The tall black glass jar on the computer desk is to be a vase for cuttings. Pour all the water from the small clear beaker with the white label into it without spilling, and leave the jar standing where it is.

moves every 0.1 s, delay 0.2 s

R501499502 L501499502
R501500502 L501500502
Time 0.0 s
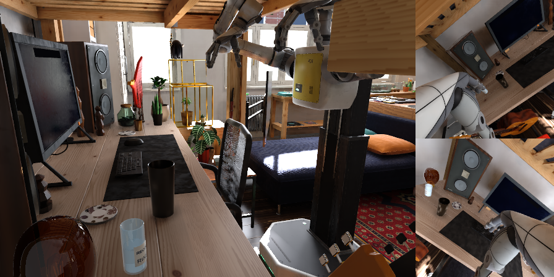C516 R520507542500600500403500477104t509490633i525612635m507613635r489613631e522478630 L563494453500600500597500524104t509510633i525388635m506387635r489387631e664487445

R501504502e500506499 L501503502e500503500
R501509501e500511498 L501509501e500509500
R501514501e500516498 L501514501e500514500
R501518501e500519499 L501518501e500517500
R501523502e500522500 L501522502e500521500
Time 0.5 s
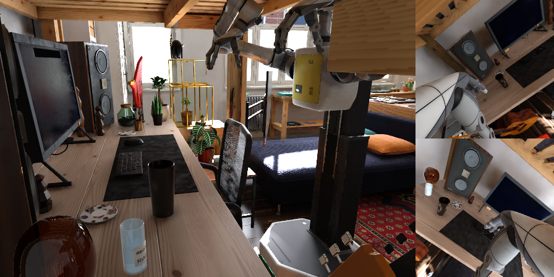C516 R520509542500600500403500477104t509490633i525612635m507613635r489613631e522480630 L563496453500600500597500524104t509510633i525388635m506387635r489387631e664489445

R501525502e500525500 L501525502e500524500
R501525502e500526499 L501525502e500524500
R501524501e500526498 L501523502e500523500
R501522501e500524498 L502521502e500522500
